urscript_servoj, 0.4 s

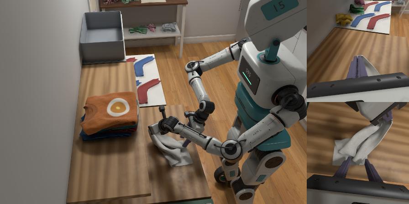R joints 62 11 -92 102 -141 90 94, 431 16 825, 39 -1 -92, -4 -100 0, 54. L joints 58 16 -69 69 75 -47 -26, 598 -70 868, 28 -65 -71, -92 -40 0, 4. Torso joints 401. Base. Camera 751 1005 2006, -11 -74 -66, -99 15 0
servoj([1.0789, 0.1945, -1.6003, 1.7786, -2.4638, 1.5736, 1.6388]) # right
rq_move(147) # right
servoj([1.0065, 0.2744, -1.1978, 1.2037, 1.3104, -0.8177, -0.4531]) # left
rq_move(247) # left
set_torso([0.401])
set_base([0.000, 0.000, 0.0000])

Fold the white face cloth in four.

servoj([1.0470, 0.1805, -1.5848, 1.6678, -2.4088, 1.5185, 1.5867]) # right
rq_move(132) # right
rq_move(253) # left
